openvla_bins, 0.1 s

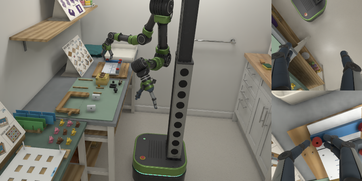R -277 -312 2483, 1 89 45, 96 12 -26, 36, tips 0 -27 145, 12 26 147, -12 26 147. L 66 69 1572, -2 86 51, 72 37 -59, 126, tips 0 75 145, 12 -74 147, -12 -74 147. Base. Camera 949, 3 -89 -46

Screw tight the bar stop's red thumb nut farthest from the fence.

127 127 128 129 95 111 73 128 128 128 128 128 128 128 128 128 128 128 128 128 128 128 255 128 128 128 128 128 128 128 128 128 128 128 128
